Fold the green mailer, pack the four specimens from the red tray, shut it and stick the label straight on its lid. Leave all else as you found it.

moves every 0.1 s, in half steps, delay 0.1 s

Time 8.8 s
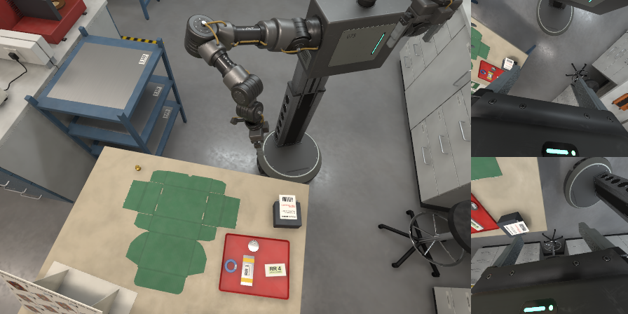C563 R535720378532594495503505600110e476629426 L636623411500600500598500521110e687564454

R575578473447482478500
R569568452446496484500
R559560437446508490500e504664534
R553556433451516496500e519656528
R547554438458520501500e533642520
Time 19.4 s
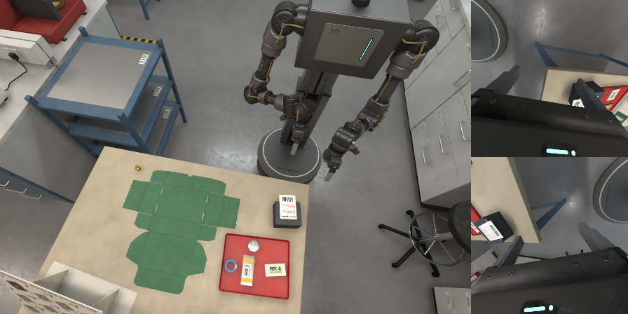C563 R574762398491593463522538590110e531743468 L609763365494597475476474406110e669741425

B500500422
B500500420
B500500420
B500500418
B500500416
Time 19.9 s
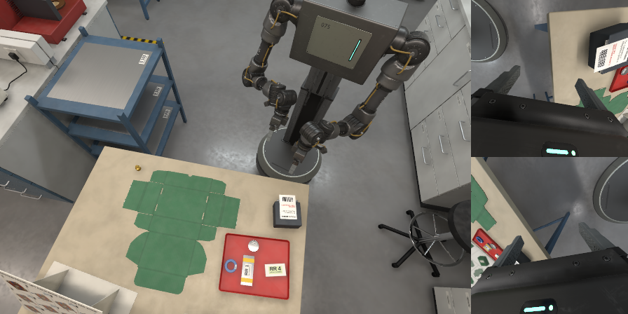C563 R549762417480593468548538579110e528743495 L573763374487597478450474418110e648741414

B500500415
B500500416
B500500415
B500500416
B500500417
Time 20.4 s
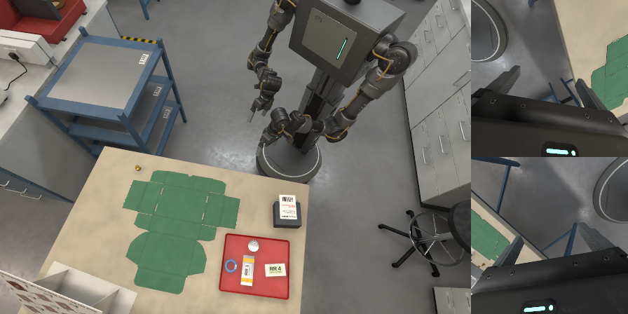C563 R530762443471593476571538560110e535743525 L538763396481597483426474438110e623741410

B500500417
B500500418
B500500421
B500500424
B500500428
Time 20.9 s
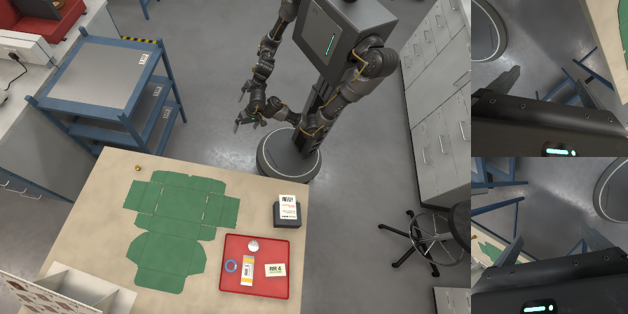C563 R521762474465593486586538535110e551743550 L514763425476597490410474464110e598741413

B500500429
B500500433
B500500436
B500500441
B500500445
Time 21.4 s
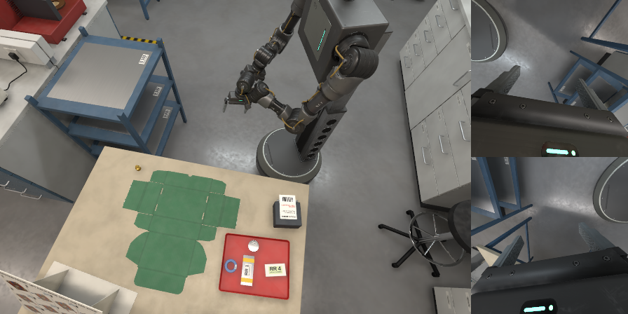C563 R520762500462593495592538512110e569743566 L501763455475597496404474488110e579741422

L502500498 B500500451
B500500454
B500500460
B500500465
B500500471
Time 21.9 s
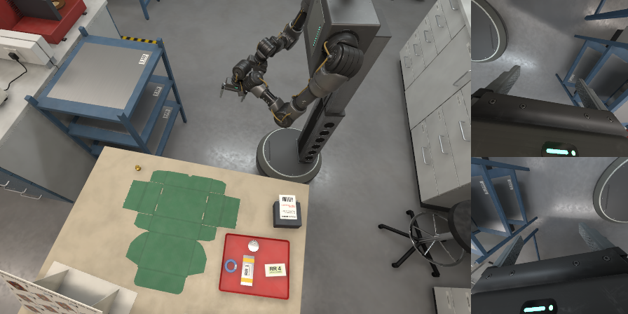C563 R524762518462593502592538496110e584743574 L497763476474597501403474505110e567741431

B500500476
R500500498 B500500482
L500500496 B500500487
B500500493
L500500498 B502500498
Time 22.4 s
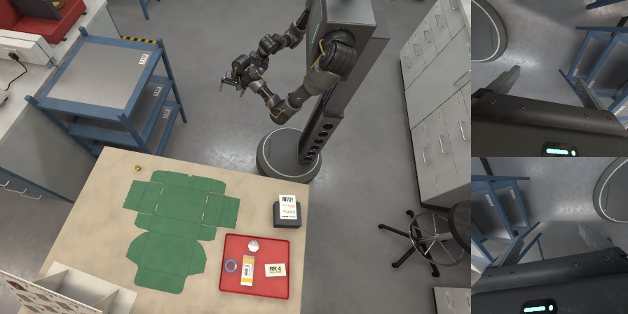C563 R526762525462593505592538489110e591743577 L497763485474597503404474512110e563742435

B509500500
R498500498 B520500501
B531500501
R490504501500500498500 B541500501
B550500501
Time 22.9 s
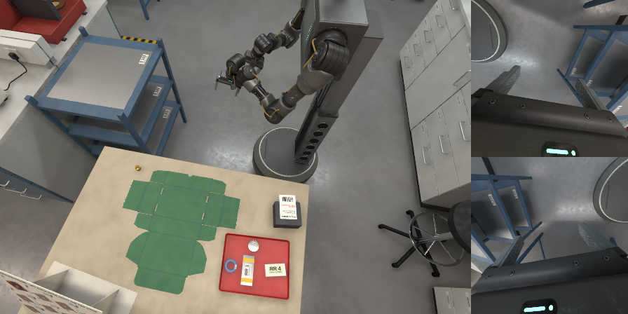C563 R517762526462592505592538489110e583743578 L487763487474597503404474512110e555742436

L496502500 B556500501
B561500501
B564500501
B567500501
B565500500
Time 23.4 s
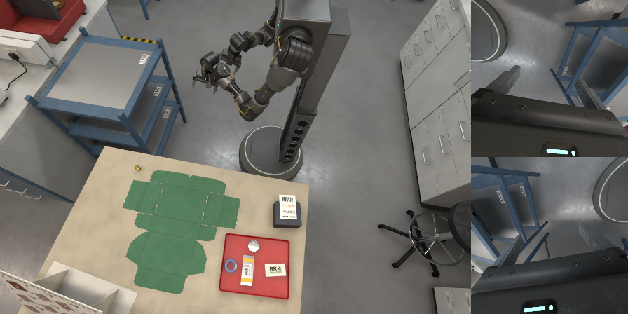C563 R484762529463593505592538489110e552743582 L454763490474597503404474512110e524742440

B563500500
B557500501
B551500501
B544500500
B534500500
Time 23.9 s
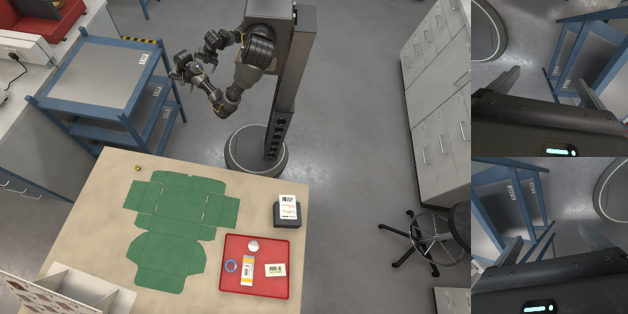C563 R451763533463593504592537489110e520743585 L422763494475597503404474512110e491742444

B523500500
B512500500
B505500502
B503500507
B505500513
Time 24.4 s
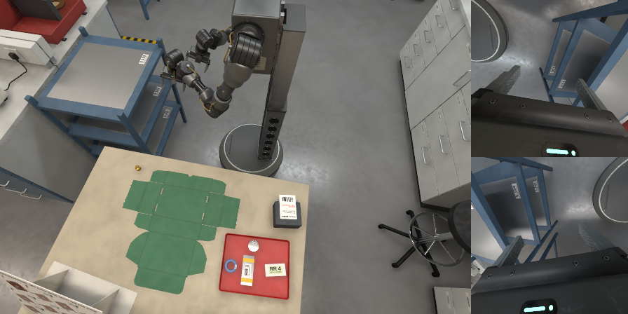C563 R443762534463593504592538490110e508743587 L414763494474597502404474511110e480742445

B508500520
B512500527
R496500498 B515500535
L500500498 B517501541
B520501547
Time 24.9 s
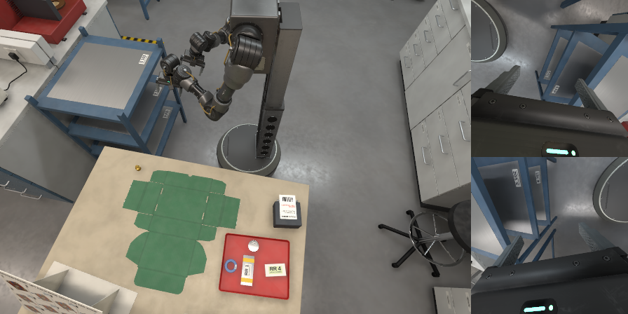C563 R433762524462593500593538499110e495743584 L409763483474597500403474502110e480742441

B523501552
B525501557
R498502498 L498502498500498500500 B527502563
B529502567
B530502569
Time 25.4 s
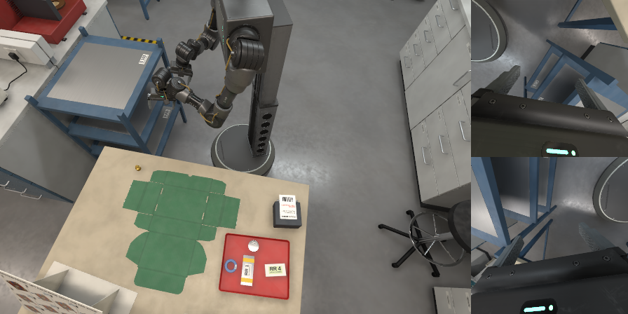C563 R415763498463593491590538521110e459743570 L402763451475597493406474477110e481742427

L502498498 B532502573
B534502577
B535503579
B535503581
B536503582
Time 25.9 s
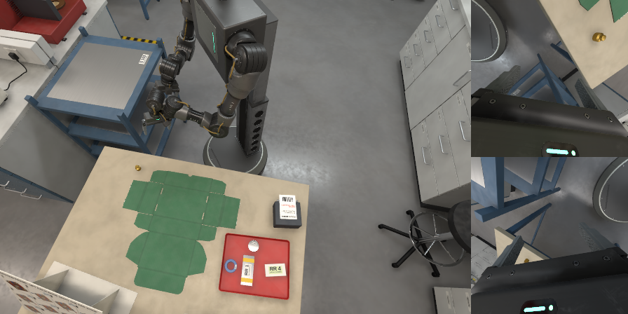C563 R403762465467593482581538545110e430743549 L402763416478597487415474453110e485742415

B536503582
B536503583
B536503582
B535503579
B534503578
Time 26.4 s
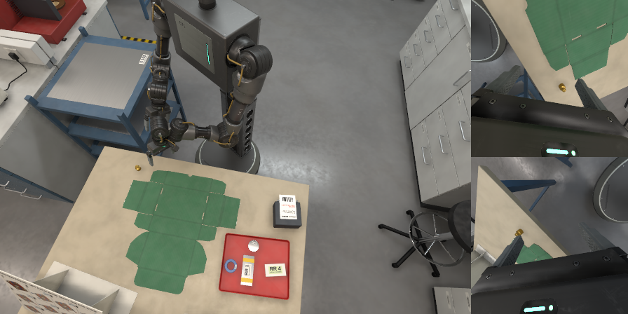C563 R401762423474593473563538568110e400743511 L416763377483597481434474429110e494742402

B533503576
B533503573
B531502568
B529502565
B527502563
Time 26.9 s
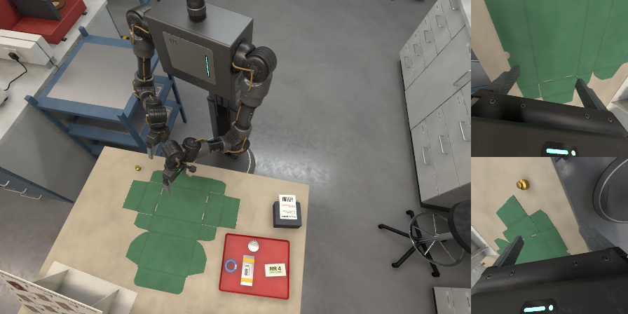C563 R410763387483593467542537583110e384743470 L437763346489597477457474414110e505742392

B525502558
B522502551
B520502545
B517501539
L498498502 B515501533
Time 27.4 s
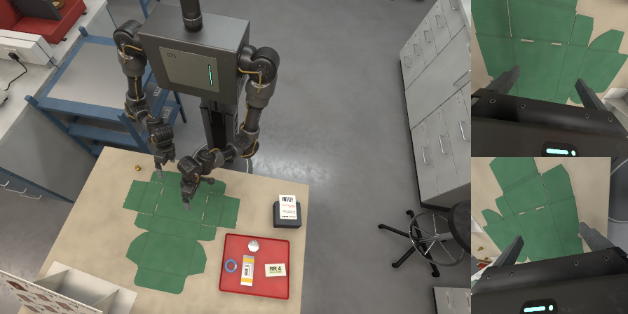C563 R423762364490593464524537590110e380743438 L458763329494597475475474407110e516742388

B512501527
R498498502 B509501521
B505501515
L498500502500502500500
hold
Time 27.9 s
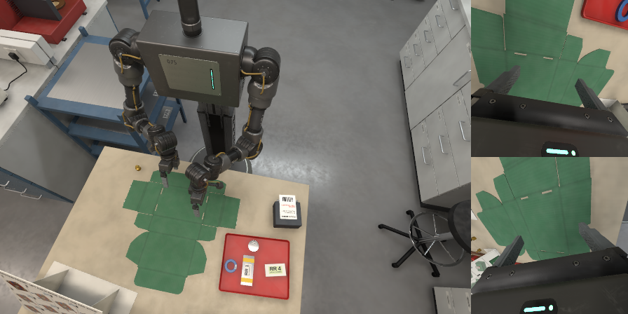C563 R429762355493593463517537591110e380743424 L466763323496597475483474405110e520742386

hold
hold
hold
R511520505510500499500 L497520494508500499500 B500500500
R518540514520500496500 L493538489514500498500
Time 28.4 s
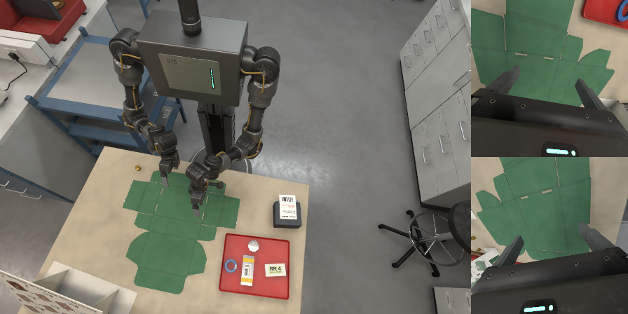C563 R429763355493593463517537591110e380743424 L466763324496597475482475405110e520742387

R524552519526500495500 L488548487518500496500
R522550518526500495500 L488548487518500496500
R522550518526500495500 L488550487518500496500
R522550518526500495500 L490550487516498496500
R515546510520500496500 L493552493514498498500
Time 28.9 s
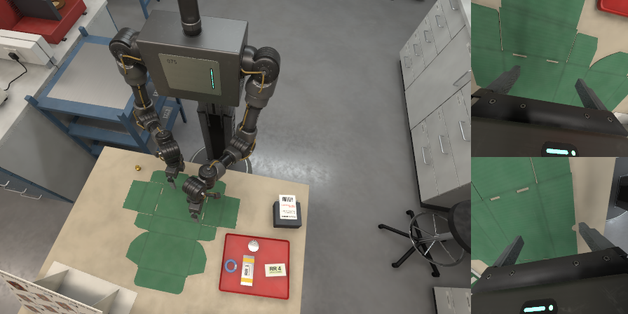C563 R434775360497599485518516597110e393746429 L463776321499600490482490402110e512740386

R507544505514500498500 L498556496512500499500
R500542500510500499500 L500560502510500499500
R500542500510500499500 L500558502508500499500
R500542500510500497500 L500542502
R500540500508500499500 L500522500
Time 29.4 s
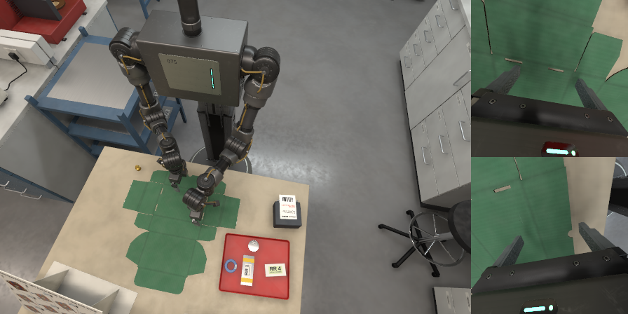C563 R436786361499600497518503598110e402747431 L463790320500600500482500402110e507738384

R502524500 L500508500500500500500
R500510500502500500500
hold
hold
hold
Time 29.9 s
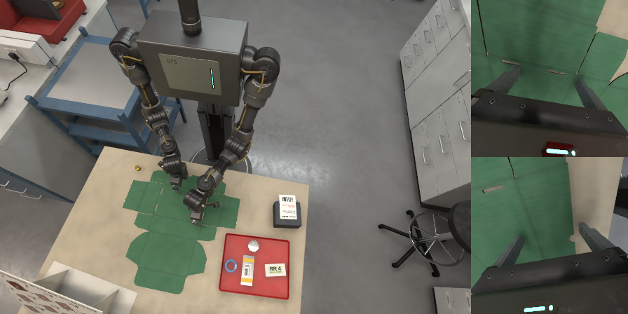C563 R436791361500600500518500598110e405747431 L462792320500600500482500402110e506738384

L504502502500500496500
L506504501497500492500
L504506502
L500506500
L500508500
L498510500
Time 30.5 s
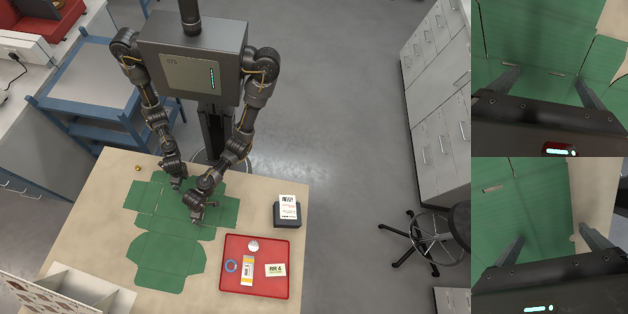C563 R436791361500600500518500598110e405747431 L463792320504600499482500402110e508738383

hold
hold
R500504498498500500500 L500510500
R500506498496500500500
R500508498496500500500
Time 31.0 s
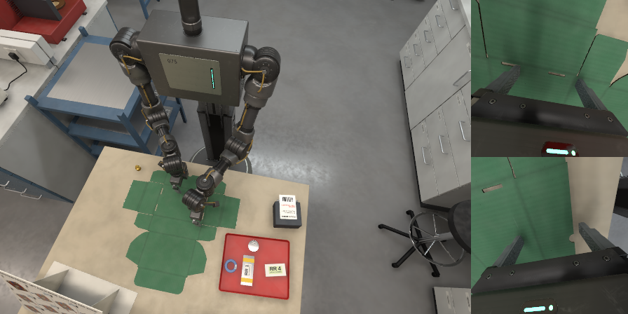C563 R436791361500600499518501598110e404747431 L463792320503600499482500402110e507738383

R500508496496500500500
R497506494
R497504492498500500500
R497502490
R497500488 L500510500500500498500
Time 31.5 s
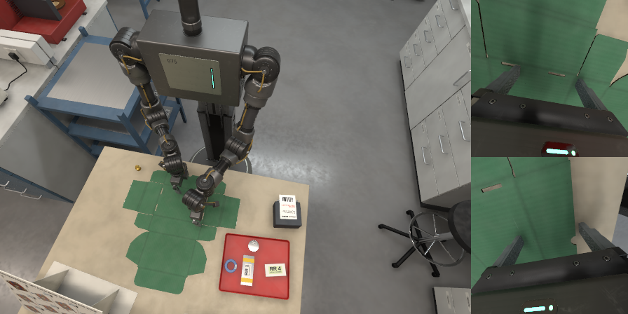C563 R436792360499600497518503598110e403747432 L463792320503600499482500402110e507738383

R497494490498500500500
R500486496496500500500
R500482498494500501500
R498480496494500501500
R497478494492500503500
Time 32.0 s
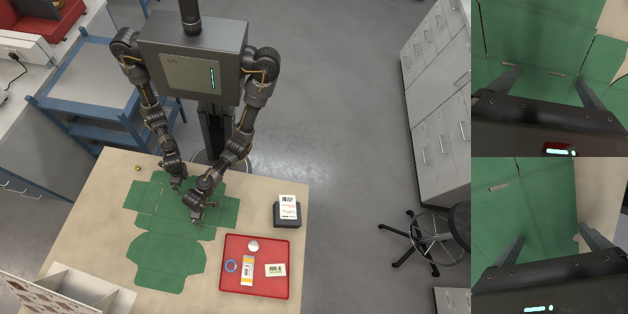C563 R436790359499600494518506598110e402747431 L463792320504600499482500402110e507738383

R497474494492500503500
R497474494492500501500
R497472492490500501500
R497472488490500501500
R496470486490500501500
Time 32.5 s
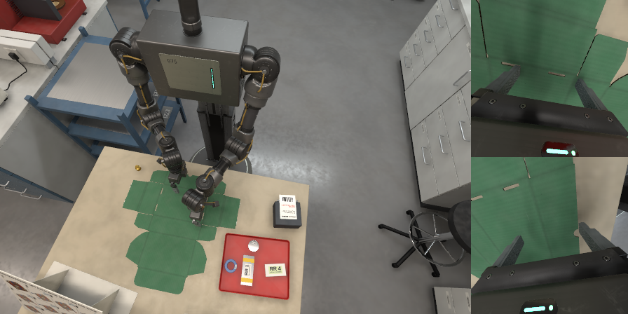C563 R435784358498599487518513598110e397747430 L463792320504600499482500402110e507738383

R498472484490500501500
R498472482490500503500
R496472480488500503500
R495472478488500501500
R496484484
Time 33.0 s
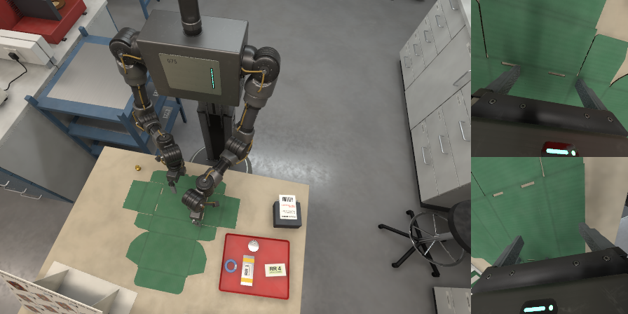C563 R434776354496597477517523596110e392746426 L463792320504600499482500402110e507738383

R497494492498500500500
R500500498
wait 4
R500502498
hold
hold
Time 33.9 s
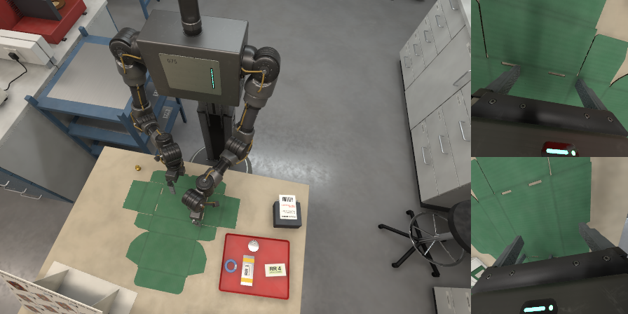C563 R434774352495597474517526595110e391745424 L463792320504600499482500402110e507738383

hold
R501522512508500499500
R505542528518500496500
R506554538522500495500
R506552536522500495500
R505546522518500498500
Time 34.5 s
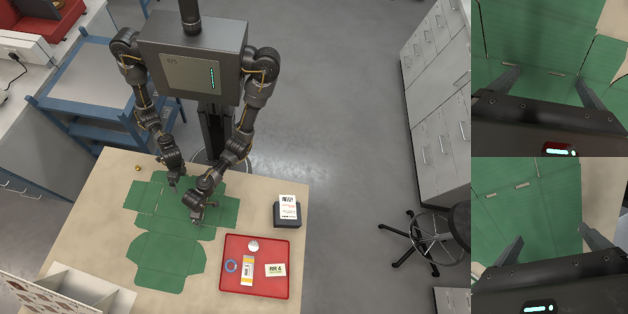C563 R435781357497599483518517597110e396747429 L463792320504600499482500402110e507738383

R503536510512500499500
R500530502508500499500
R500528502508500499500
R500522500
R500516498
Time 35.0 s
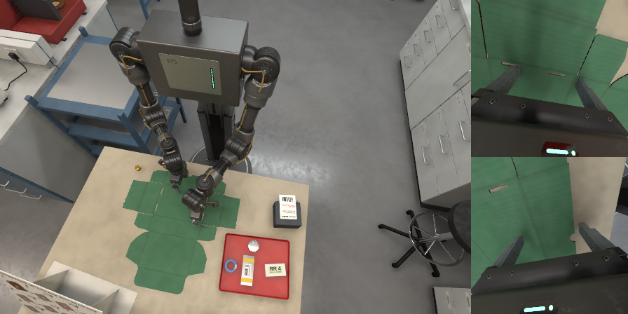C563 R436790360499600494518506598110e402747432 L463792320504600499482500402110e507738383

R500510496
R500510496
hold
hold
R499504494
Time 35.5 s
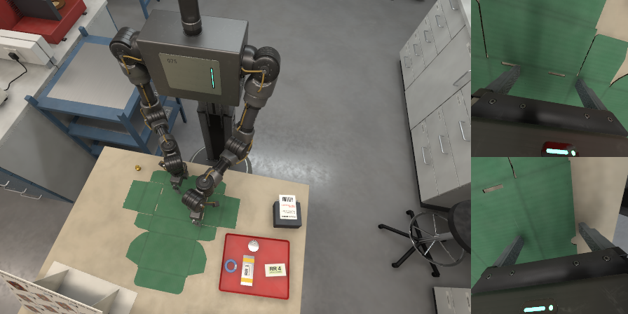C563 R436792360499600496518504598110e403747432 L463792320504600499482500402110e507737383

hold
R499504492
R499504490
R499504488
R498502486
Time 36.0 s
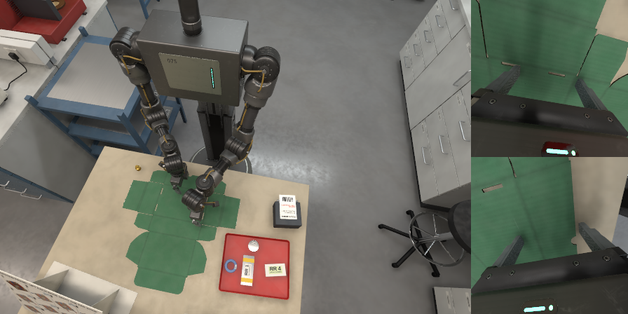C563 R436792360499600497517503598110e403747431 L463792320504600499482500402110e507737383

hold
hold
hold
R497504492
R495504491
R495504489
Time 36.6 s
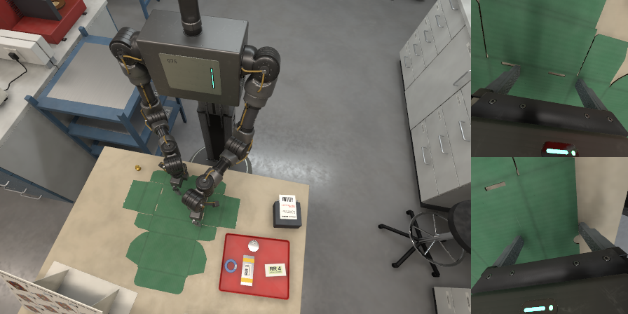C563 R436792359499600496518504598110e404747430 L463792320504600499482500402110e507737383

R495502489498500500500
R497502488
L500512502500500500500
hold
hold
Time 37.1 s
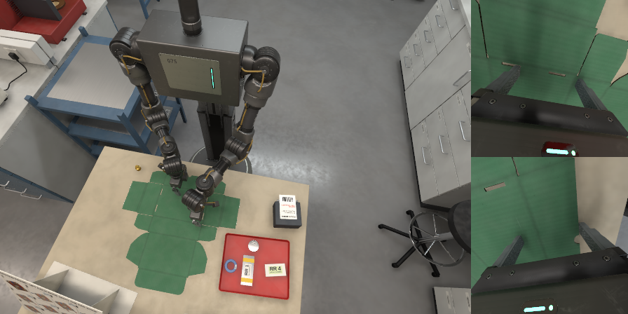C563 R435792358499600497517503598110e404747430 L463792320504600499482500402110e507737383

R499496492
R499492492494502501500
R499488490492502501500
R499484490490500501500
R499480490490500501500
R501476490490502499500 L500512502
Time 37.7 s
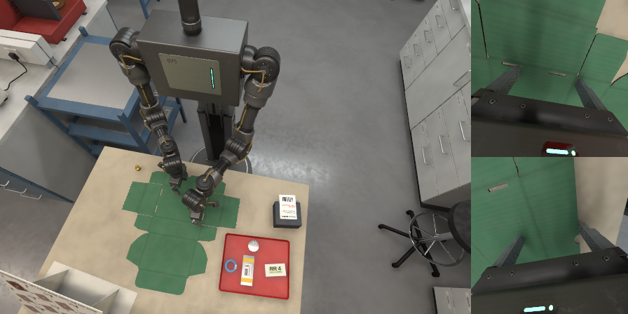C563 R435791358498600494517506598110e402747430 L463792320504600499483500402110e507738383

R501474490490502499500e475498493
R499476494490500501500e471498493
R497476494490500503500
R498478496492500503500
R500486496494500501500
